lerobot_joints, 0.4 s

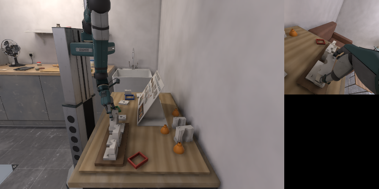R joints 53 72 130 -64 30, 307 -276 128, 32 8 -94, 24 -97 0, 54, tips 16 0 125, 15 93 126, 6 45 63. Torso joints 960. Base. Camera 626 -952 528, -21 91 -36, 97 24 2
{"j1.pos": 52.8, "j2.pos": 72.4, "j3.pos": 130.5, "j4.pos": -64.0, "j5.pos": 29.9, "grip.pos": 56, "thumb_x.pos": 15.8, "thumb_y.pos": -0.2, "thumb_z.pos": 124.5, "index_x.pos": 15.0, "index_y.pos": 92.7, "index_z.pos": 125.7, "middle_x.pos": 6.2, "middle_y.pos": 44.8, "middle_z.pos": 63.2, "t1.pos": 960.1, "forward.pos": 0.0, "left.pos": 0.0, "turn_left.pos": 0.0}

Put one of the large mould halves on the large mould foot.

{"j1.pos": 53.0, "j2.pos": 73.9, "j3.pos": 129.5, "j4.pos": -64.6, "j5.pos": 29.5, "grip.pos": 40, "thumb_x.pos": 17.2, "thumb_y.pos": 22.8, "thumb_z.pos": 124.5, "index_x.pos": 16.2, "index_y.pos": 71.3, "index_z.pos": 125.7, "middle_x.pos": 6.2, "middle_y.pos": 44.8, "middle_z.pos": 63.4, "t1.pos": 960.2, "forward.pos": 0.0, "left.pos": 0.0, "turn_left.pos": 0.0}
